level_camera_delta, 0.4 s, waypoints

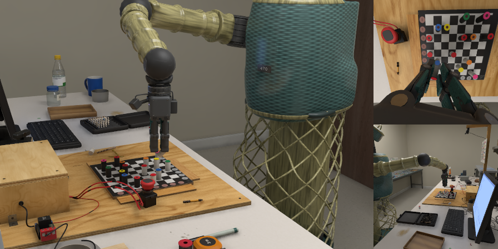R -73 443 1276, -1 100 -1, -14 1 99, 16. Camera 562, 0 29 96, 100 -1 0

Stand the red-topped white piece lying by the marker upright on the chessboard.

R432518615501531449495
